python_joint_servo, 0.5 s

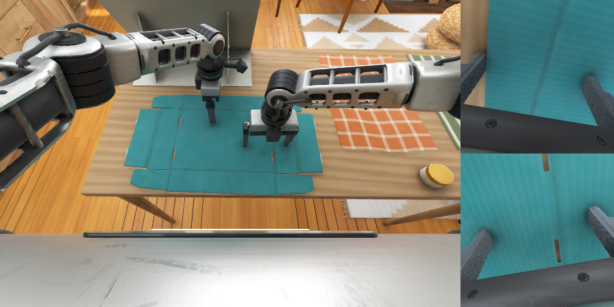R joints 70 30 -103 97 -111 70 -108, 398 -104 15, 0 0 -100, 1 -100 0, 110. L joints 72 2 -100 42 87 -72 -51, 535 52 16, -5 0 -100, -100 4 5, 110. Torso joints 450. Base. Head 0 63. Camera 102 0 522, 45 0 -89, 0 -100 0
right.servo_j([1.218, 0.527, -1.792, 1.692, -1.945, 1.226, -1.885])
right.gripper.move(0.110)
left.servo_j([1.249, 0.043, -1.737, 0.728, 1.515, -1.254, -0.890])
left.gripper.move(0.110)
torso.move(0.450)
base.move(0.000, 0.000, 0.000)
head.move(0.000, 1.100)

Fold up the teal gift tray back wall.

right.servo_j([1.201, 0.518, -1.802, 1.670, -1.953, 1.210, -1.888])
left.servo_j([1.256, 0.050, -1.734, 0.743, 1.517, -1.265, -0.885])
head.move(0.002, 1.099)
